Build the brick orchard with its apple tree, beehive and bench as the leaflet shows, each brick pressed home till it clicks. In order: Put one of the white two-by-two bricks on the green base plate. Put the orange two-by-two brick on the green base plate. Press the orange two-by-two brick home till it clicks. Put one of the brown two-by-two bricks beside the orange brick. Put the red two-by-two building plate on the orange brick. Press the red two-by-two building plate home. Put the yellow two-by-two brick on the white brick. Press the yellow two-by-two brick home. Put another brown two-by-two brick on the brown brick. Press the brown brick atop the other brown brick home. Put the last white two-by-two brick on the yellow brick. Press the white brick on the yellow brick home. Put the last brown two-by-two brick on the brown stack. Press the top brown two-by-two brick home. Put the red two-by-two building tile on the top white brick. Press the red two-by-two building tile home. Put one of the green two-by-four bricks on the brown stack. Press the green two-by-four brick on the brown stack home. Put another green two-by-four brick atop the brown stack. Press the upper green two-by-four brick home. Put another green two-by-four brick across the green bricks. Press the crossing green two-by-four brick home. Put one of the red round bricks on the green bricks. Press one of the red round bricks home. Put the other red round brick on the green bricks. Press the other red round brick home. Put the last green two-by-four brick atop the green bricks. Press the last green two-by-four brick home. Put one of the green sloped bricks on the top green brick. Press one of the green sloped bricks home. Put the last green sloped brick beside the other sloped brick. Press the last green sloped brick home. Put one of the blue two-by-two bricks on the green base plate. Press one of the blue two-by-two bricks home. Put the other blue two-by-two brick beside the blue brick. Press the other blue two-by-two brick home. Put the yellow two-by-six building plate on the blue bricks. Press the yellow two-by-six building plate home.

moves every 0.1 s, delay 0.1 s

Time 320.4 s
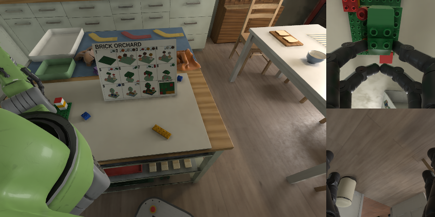C552 R648673201516598487563500577126t518426647i518574647m482574647r482426647e566634220 L354625369505600501481500598030t518521647i518476647m482491643r482507643e404585317 E524552

Lt500505499i500495499m500491501r500509501
Lt500505500i500494500m500487503r500515503
Li500497500m500487503r500515503
Lt500501500i500501500m500490502r500511502
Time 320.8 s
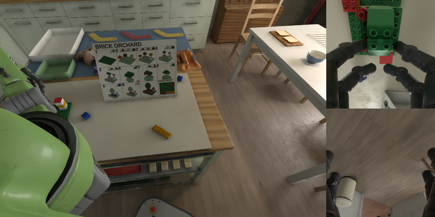C552 R648673201516598487563500577126t518426647i518574647m482574647r482426647e566634220 L354625369505600502481499598040t518527647i518471647m482481645r482518645e404585317 E524552

L501498498m500494501r500506501
L501492498
L500485498t500496500i500503500m500502501r500498501
L499482498t500494500i500506500m500504501r500496501
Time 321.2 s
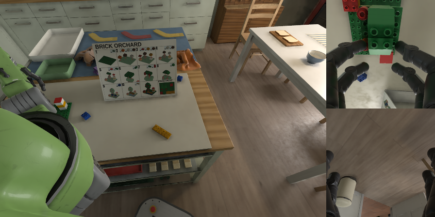C552 R648673201516598487563500577126t518426647i518574647m482574647r482426647e566634220 L354624369505600502481499598039t518527647i518472647m482474646r482526646e404585317 E524552

Re500501500 L500484498m500505500r500495500e499481499
L500490498t500494500i500506500m500506500r500494500
Lt500499500i500503500m500502500r500498500
Lt500495498i500506498m500506498r500494498
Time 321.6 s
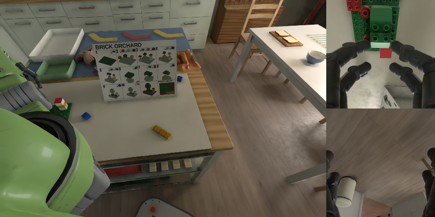C552 R648674201516598487563500577126t518426647i518574647m482574647r482426647e566635220 L354619369505600502481499598025t518519647i518479647m482480647r482520647e403579317 E524552

Lt500497500i500503500m500503500r500497500
L501499498t500495500i500505500m500505500r500495500
hold
Lt500495500i500505500m500505500r500495500
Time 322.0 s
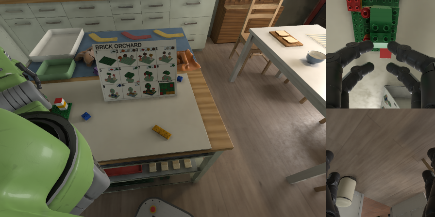C552 R648674201516598487563500577126t518426647i518574647m482574647r482426647e566635220 L354619369505600502481499598018t518516646i518483646m482483646r482517646e404579316 E524552

Lt500495500i500505500m500505500r500495500
Lt500495500i500505500m500505500r500495500
Lt500495500i500505500m500505500r500495500
Lt500495500i500505500m500505500r500495500
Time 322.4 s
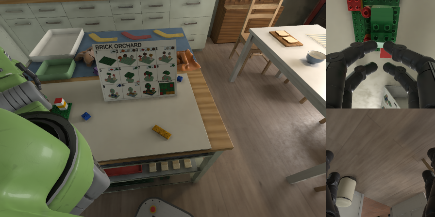C552 R648674201516598487563500577126t518426647i518574647m482574647r482426647e566635220 L354619368505600502481499598005t518509646i518489647m482489647r482511647e404579316 E524552

Lt500495500i500505500m500505500r500495500
Lt500497500i500505500m500505500r500496500
Lt500496498i500506497m500506497r500494497
L501501499t500491496i500513494m500512494r500487494
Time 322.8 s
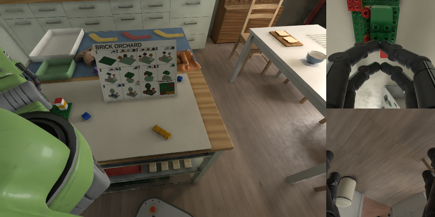C552 R648674201516598487563500577126t518426647i518574647m482574647r482426647e566635220 L354619368505600502481499598000t518506647i518492647m482493647r482507647e404579316 E524552

L500503499t500487494i500518491m500518491r500482491
L500505499
L500505498500500500500
L501507498
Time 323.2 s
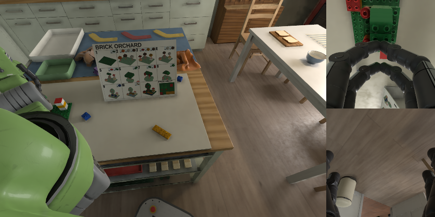C552 R648674201516598487563500577126t518426647i518574647m482574647r482426647e566635220 L354620369505600502481499598000t518504646i518493646m482495646r482505646e404580316 E524552

L501509498
L501510499
L501510499
L501510499
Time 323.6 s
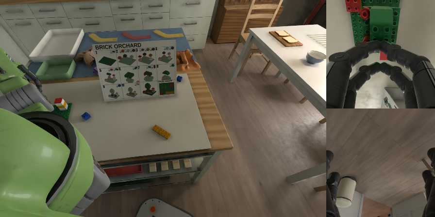C552 R648674201516598487563500577126t518426647i518574647m482574647r482426647e565635220 L353621369504600502481499598000t518504646i518493646m482495646r482505646e403582317 E524552

hold
L501506499
L501502499
L501497499
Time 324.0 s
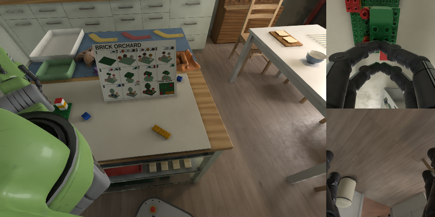C552 R648674201516598487563500577126t518426647i518574647m482574647r482426647e565635220 L354621369504600502481499598000t518504646i518493646m482495646r482505646e403581317 E524552

L501493498
L495494497
L489497495
L491503496
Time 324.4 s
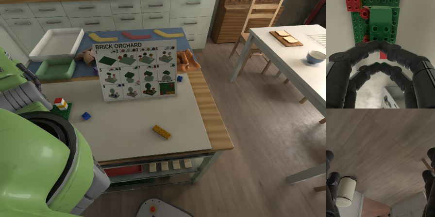C552 R648674201516598487563500577126t518426647i518574647m482574647r482426647e566635220 L352620368505600501481500598000t518504646i518493647m482495646r482505646e402578316 E524552

L497507498
L500509499
L501509499
L502510500
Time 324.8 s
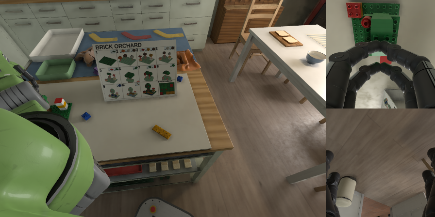C552 R648674201516598487563500577126t518426647i518574647m482574647r482426647e565635220 L350621368505600502481499598000t518504646i518494646m482495646r482505646e401580317 E524552

L501509500
L501506500
L501502500
L501497500
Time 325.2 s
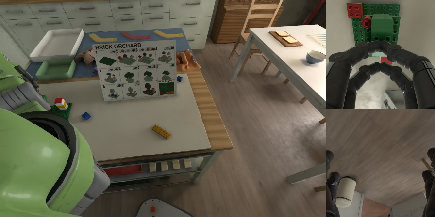C552 R648674201516598487563500577126t518426647i518574647m482574647r482426647e565635220 L350621368504600502481499598000t518504647i518494646m482495646r482505646e401580317 E524552

L501493500
L501493499
hold
hold
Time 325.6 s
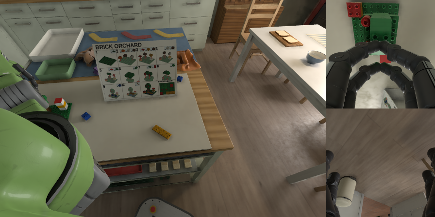C552 R649674201516598487563500577126t518426647i518574647m482574647r482426647e566635220 L351620368505600501481500598000t518504647i518493646m482495646r482505646e402578316 E524552

hold
hold
hold
L500497499
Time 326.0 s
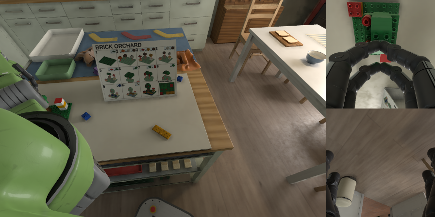C552 R648674201516598487563500577126t518426647i518574647m482574647r482426647e566635220 L351619368505600501481500598000t518504647i518493646m482495646r482505646e402578316 E524552

L501496499m500516492
Lt500495497i500510495m500509495r500491495
L501498498t500508499i500496499m500495499r500505499
Lt500515500i500487500m500486500r500514500
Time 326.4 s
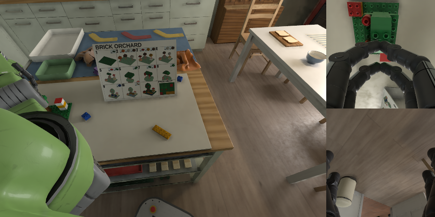C552 R648674201516598487563500577126t518426647i518574647m482574647r482426647e566635220 L351618368505600501481500598000t518506646i518493646m482494646r482506646e402577316 E524552

Lt500515501i500486501m500485501r500515501
Lt500510501i500489501r500511501
hold
hold
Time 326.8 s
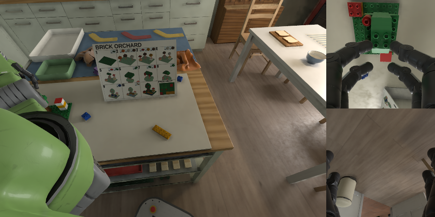C552 R648674201516598487563500577126t518426647i518574647m482574647r482426647e566635220 L351618368505600501481500598026t518521647i518480647m482479647r482520647e402577316 E524552

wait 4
L501499498
hold
hold
hold
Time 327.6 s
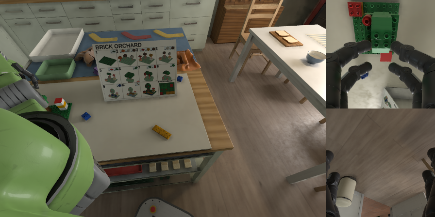C552 R648674201516598487563500577126t518426647i518574647m482574647r482426647e566635220 L351619368505600501481500598026t518521647i518479647m482479647r482521647e402577316 E524552

L507499500
L513499502t500496500i500503500m500503500r500497500
L511499501t500497499i500504499m500504499r500496499
Lt500493498i500510497m500510497r500491497
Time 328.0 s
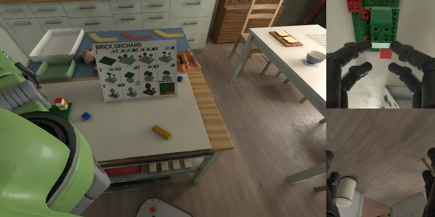C552 R649674201516598487563500577126t518426647i518574647m482574647r482426647e566635220 L354619369505600502481499598023t518519647i518480647m482480647r482519647e403579316 E524552

Lt500499500i500501500m500501500r500499500
Lt500496499i500504499m500505499r500496499
Lt500502501i500497502m500497502r500503502
Lt500499501i500500501m500501501r500500501
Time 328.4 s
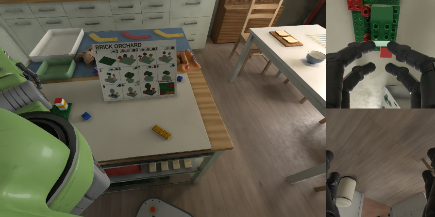C552 R648674201516598487563500577126t518426647i518574647m482574647r482426647e566635220 L354619369505600501481500598015t518516646i518485646m482485646r482515646e404579316 E524552

Lt500497501i500503501m500503501r500498501
Lt500495500m500505500r500496500
Lt500495500i500505500m500505500r500495500
Lt500495500i500505500m500505500r500495500
Lt500495500i500505500m500505500r500496500
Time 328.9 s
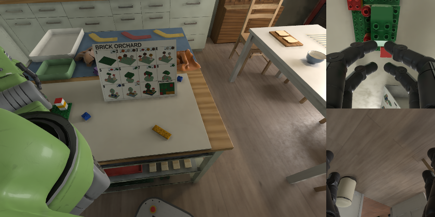C552 R648674201516598487563500577126t518426647i518574647m482574647r482426647e566635220 L354619369505600501481500598006t518511647i518489647m482489647r482512646e404579316 E524552

Lt500495500i500505500m500506500r500495500
Lt500496500i500505500r500495500
Lr500495500
L501501499t500495498i500507497m500507497r500494498
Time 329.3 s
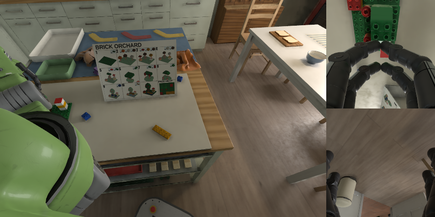C552 R648674201516598487563500577126t518426647i518574647m482574647r482426647e566635220 L354619368505600501481500598000t518506647i518492647m482494647r482508647e404579316 E524552

L501504499t500492496i500512494m500512494r500490495
L501506499t500489495i500516493m500516493r500486493
L501506498t500487494i500518491m500518491r500483491
L501507498i500518491m500518491
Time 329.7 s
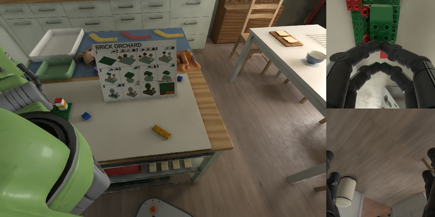C552 R648674201516598487563500577126t518426647i518574647m482574647r482426647e566635220 L354621369505600501481500598000t518505647i518494647m482495647r482506647e404580316 E524552

L501509498499499500500t500489494i500517491m500516491r500485492
L501511498r500484492
L500513498t500488495i500518491m500518491
Lt500488495
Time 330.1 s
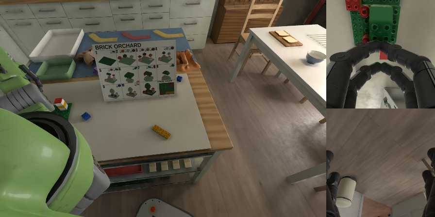C552 R648674201516598487563500577126t518426647i518574647m482574647r482426647e565635220 L354621369504600502481499598000t518504646i518494647m482496647r482506646e403582317 E524552

L500512498499500498500
L500508498
L501502498
L501497498
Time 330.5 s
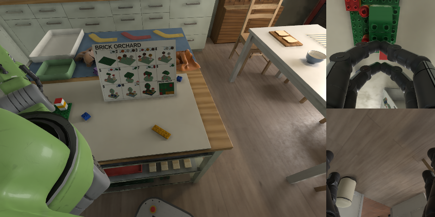C552 R648674201516598487563500577126t518426647i518574647m482574647r482426647e565635220 L354621369504600502481499598000t518504646i518494647m482496647r482506646e404581317 E524552

L501493498
L501493498r500483492
Li500517491m500517491r500484492
Lt500489494
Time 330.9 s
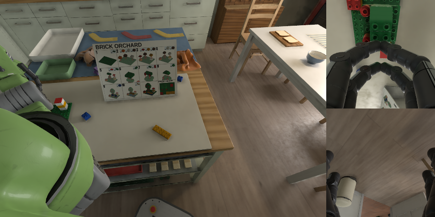C552 R649673201516598487563500577126t518426647i518574647m482574647r482426647e566635220 L355619369505600501481500598000t518504647i518494647m482496647r482506646e404579316 E524552

hold
L500499499t500488494i500518491
L500498499r500483491
L501494499
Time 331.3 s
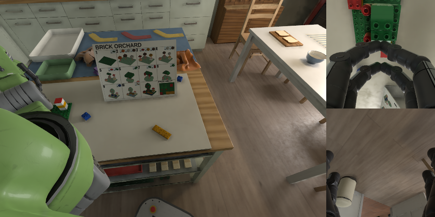C552 R648674201516598487563500577126t518426647i518574647m482574647r482426647e566635220 L355619369505600501481500598000t518504646i518494647m482496647r482506647e404579317 E524552

L504490498501499500500r500484492
L515489496501495499500t500497497i500508495m500507495r500493495
L527492495501491497500t500513500i500490499m500489499r500510499
L541502494501485495500t500524500i500478500m500476500r500522500
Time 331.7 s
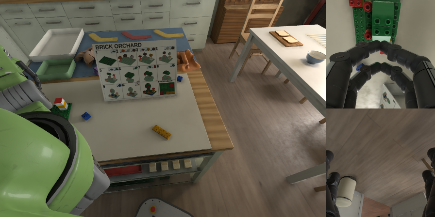C552 R649674201516598487563500577126t518426647i518574647m482574647r482426647e566635220 L357616368506600502478500597000t518505646i518494647m482495647r482506646e406578315 E524552

L552514492501481494500i500477501m500476501r500522501
Re500501500 L556524490502479494500t500514500r500516501e538518474
L556530491502478494500
L552536492502477494500i500497500
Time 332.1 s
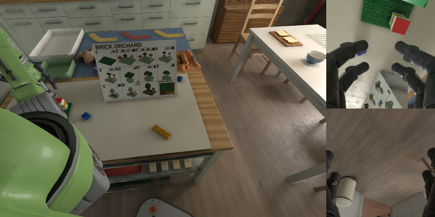C552 R648674201516598487563500577126t518426647i518574647m482574647r482426647e566635220 L377621366511599507454499589040t518528646i518473647m482473647r482527646e419583307 E524552

L548540493502477495500
Re501500500 L540542495501479496500e529539478
L531540496501482497500
L520531498501487498500
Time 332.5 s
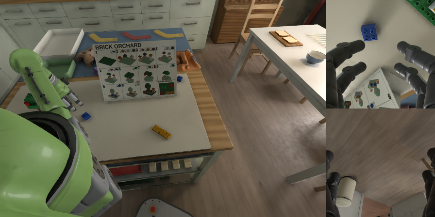C552 R648674201516598487563500577126t518426647i518574647m482574647r482426647e565635220 L396637364512598514428499569044t518530646i518470647m482470647r482530646e433598296 E524552

L510520499500492499500
L504510499500497499500
hold
hold
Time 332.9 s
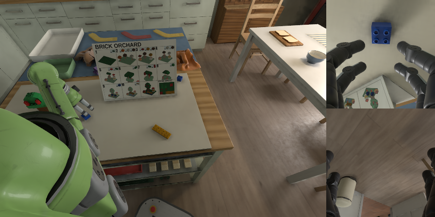C552 R648673201516598487563500577126t518426647i518574647m482574647r482426647e565634220 L402646363512598517419500559044t518530646i518470647m482470647r482530646e438605293 E524552

hold
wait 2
L499500500
hold
hold
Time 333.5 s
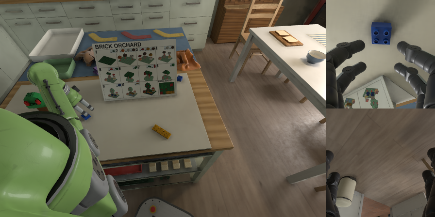C552 R648673201516598487563500577126t518426647i518574647m482574647r482426647e566634220 L402646364512598517419500559044t518530646i518470647m482470647r482530646e438605293 E524552

hold
L500504499
L500510499
L500515500
L500517500
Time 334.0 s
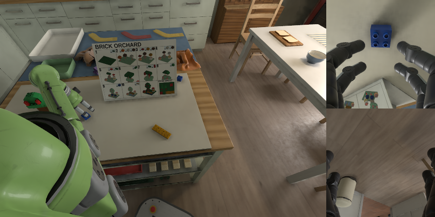C552 R648673201516598487563500577126t518426647i518574647m482574647r482426647e565634220 L402650364512598517419500559044t518530646i518470647m482470647r482530646e438607293 E524552

L500514500
L500509499
L500503499
hold
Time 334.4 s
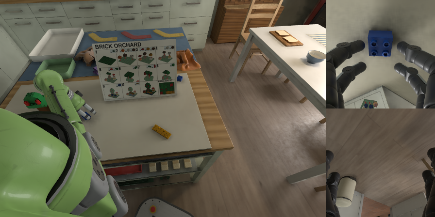C552 R648673201516598487563500577126t518426647i518574647m482574647r482426647e566634220 L402655364513598517419500559044t518530646i518470647m482470647r482530646e438609292 E524552

hold
Lt500498500i500503500m500503500r500498500
L500500499t500492500i500508500m500508500r500492500
Lt500488500i500512500m500512500r500488500
Lt500488500i500512500m500512500r500488500
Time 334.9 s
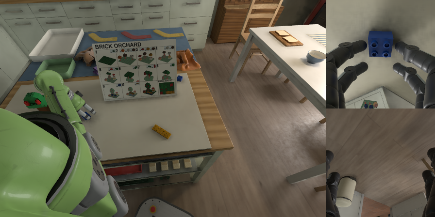C552 R648673201516598487563500577126t518426647i518574647m482574647r482426647e566634220 L402655364512598517419500559031t518523646i518477647m482477647r482523646e438609292 E524552

Lt500498499i500504499m500504499r500497499
Lt500496498i500508497m500505498r500496498
Lt500493496i500514494m500508496r500492496
Lt500491497i500513495
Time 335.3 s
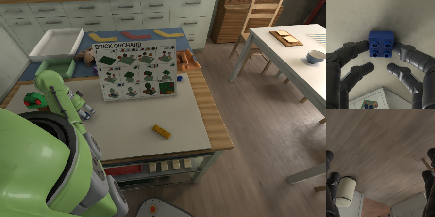C552 R648673201516598487563500577126t518426647i518574647m482574647r482426647e565634220 L402655364512598517419500559028t518522646i518478647m482484645r482517645e438609292 E524552

Lt500489497i500514496m500508498r500492498
Li500513496m500504499r500496499
hold
hold
L500494499500499500500
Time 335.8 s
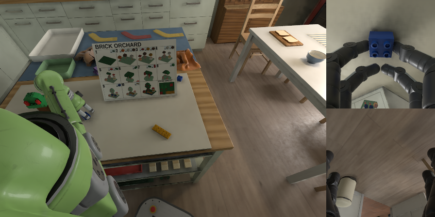C552 R648673201516598487563500577126t518426647i518574647m482574647r482426647e565634220 L402655364512598517419500559027t518521646i518479646m482492643r482509642e438609292 E524552

L498488499500498500500
L492479498500492500500
L484473497500485500500
L471475496500476500500
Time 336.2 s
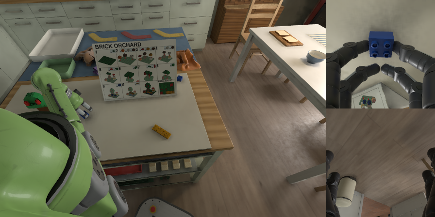C552 R648673201516598487563500577126t518426647i518574647m482574647r482426647e565634220 L400648363511598518415500552027t518521646i518479646m482492643r482509642e437605292 E524552

L459483494500469500500
L453492494500466500500
L453500494500466500500
L461510495500470500500
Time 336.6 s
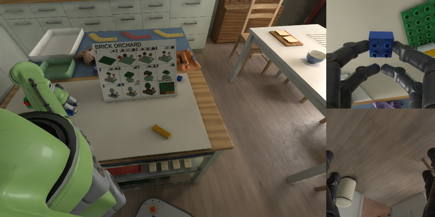C552 R648673201516598487563500577126t518426647i518574647m482574647r482426647e566634220 L383643362503598520401501510027t518521647i518479646m482492643r482508642e430601294 E524552

L471517495500476501500
L484517497500485501500
L494512498
L500507499500499501500
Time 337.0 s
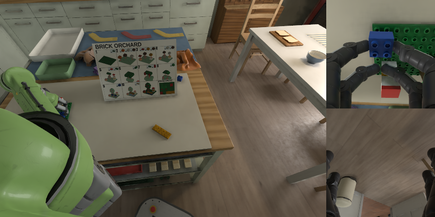C552 R648673201516598487563500577126t518426647i518574647m482574647r482426647e566634220 L372648360497598520402501482027t518521647i518479646m482492643r482508642e427602294 E524552

hold
hold
hold
L500501499501499501500
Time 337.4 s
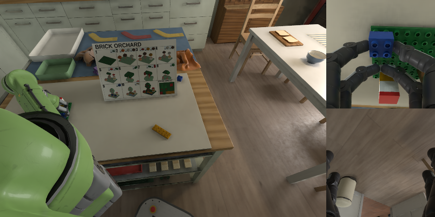C552 R648673201516598487563500577126t518426647i518574647m482574647r482426647e566634220 L372650360496598520402500480027t518521647i518479646m482492643r482508642e428603294 E524552

L501503499
L501503499
L500503499
L500503499
